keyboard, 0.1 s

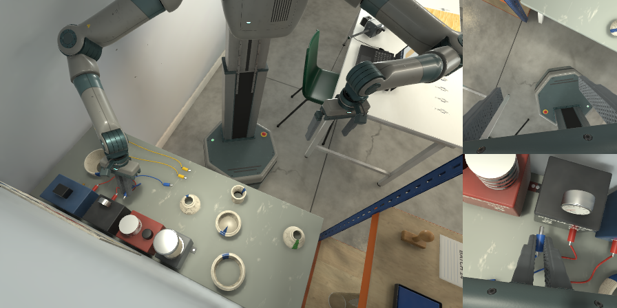R -386 920 338, -10 94 -32, -95 0 30, 13. L 366 698 482, 0 100 0, -99 0 -15, 128. Base. Camera 1034, 3 87 49, 100 -4 0

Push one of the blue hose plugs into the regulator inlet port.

R> a1 f15 s3 x13
